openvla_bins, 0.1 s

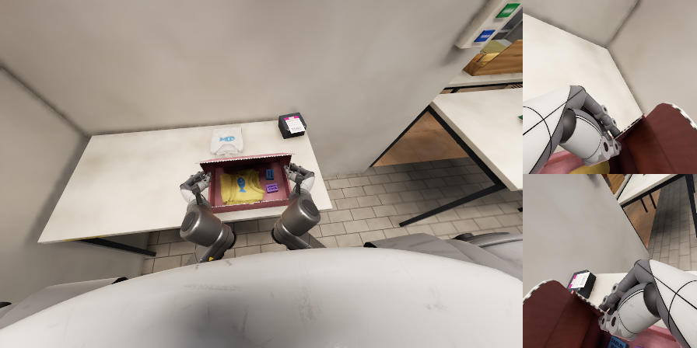R 103 -24 639, -47 -49 74, 88 -17 45, 2, tips 16 38 134, 25 56 136, 7 56 135, -11 55 130. L -198 4 622, 29 -56 78, 94 0 -34, 3, tips 17 -38 134, 25 -58 135, 6 -58 137, -12 -52 130. Base. Camera 723, 0 -52 -86

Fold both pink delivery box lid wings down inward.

128 131 130 129 128 128 0 128 128 128 128 128 128 128 128 128 128 128 128 128 131 129 130 130 127 0 128 128 128 128 128 128 128 128 128 128 128 128 128 128 128
